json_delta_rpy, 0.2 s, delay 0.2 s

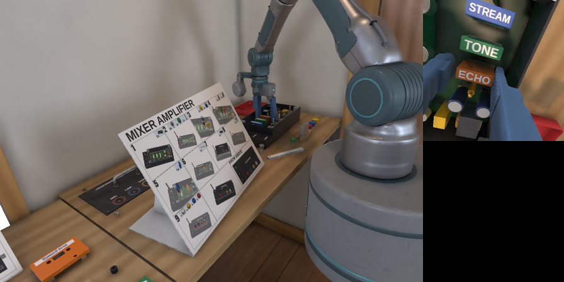R 509 -294 845, 0 0 -100, 100 2 0, 57. Base. Camera -46 691 1282, 58 -69 -43, -78 -62 -7

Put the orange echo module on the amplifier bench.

{"arm": {"position": {"x": -0.1, "y": 0.1, "z": 0.3}, "rotation": {"roll": 0.0, "pitch": 0.0, "yaw": -0.2}, "grip": 0.19}}
